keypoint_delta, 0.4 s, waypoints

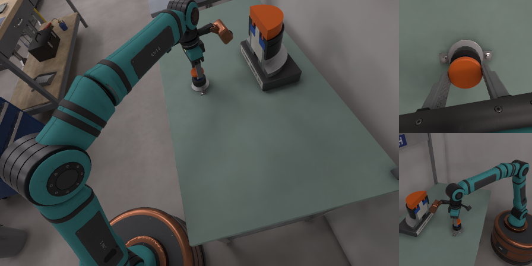R -116 548 630, 0 100 0, -38 0 92, 52. Base. Camera 635, -16 84 51, 98 19 0

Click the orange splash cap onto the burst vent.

R500511501497500509504500491 B501500500
